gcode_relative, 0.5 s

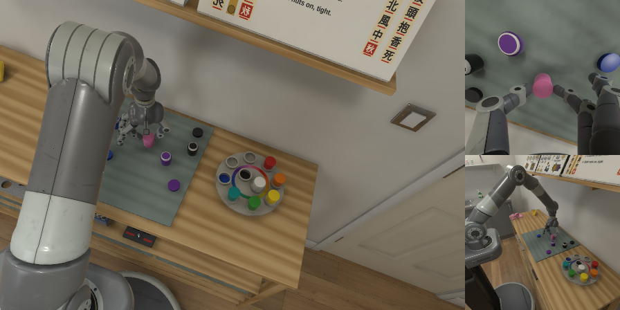R 633 118 63, 0 -1 -100, -41 91 -1, 39, tips 0 -32 175, 30 95 176, 0 30 178, -30 95 175. Base. Camera 85 -201 926, 57 1 -82, 29 -94 19

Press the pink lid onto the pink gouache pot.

G91 G1 X0.3 Y0.0 Z0.3 A0.0 B0.0 C0.0 S46.4
M100 (thumb) 0.0 -4.4 0.3
M100 (index) 0.0 15.1 -7.5
M100 (middle) 0.0 3.0 0.2
M100 (ring) 0.0 17.4 -9.2
